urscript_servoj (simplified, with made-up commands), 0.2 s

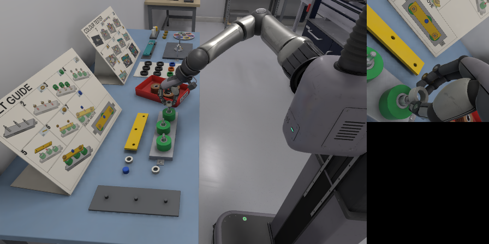R joints 124 74 44 124 56 55 -113, 476 -236 901, 0 0 -100, 100 -9 0, 18, tips 13 23 104, 20 53 106, 5 54 105, -8 36 47. Torso joints 744. Base. Camera 374 466 1396, 5 -77 -64, -100 -9 3
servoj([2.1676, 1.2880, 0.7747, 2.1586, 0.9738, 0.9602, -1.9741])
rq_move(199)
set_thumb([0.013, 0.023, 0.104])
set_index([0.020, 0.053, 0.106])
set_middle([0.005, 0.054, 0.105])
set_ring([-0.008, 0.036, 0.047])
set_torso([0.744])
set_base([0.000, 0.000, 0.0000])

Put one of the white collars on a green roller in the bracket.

servoj([2.1400, 1.2783, 0.7618, 2.1517, 0.9365, 0.9356, -1.9451])
rq_move(246)
set_thumb([0.014, 0.039, 0.099])
set_index([0.019, 0.044, 0.102])
set_middle([0.005, 0.046, 0.102])
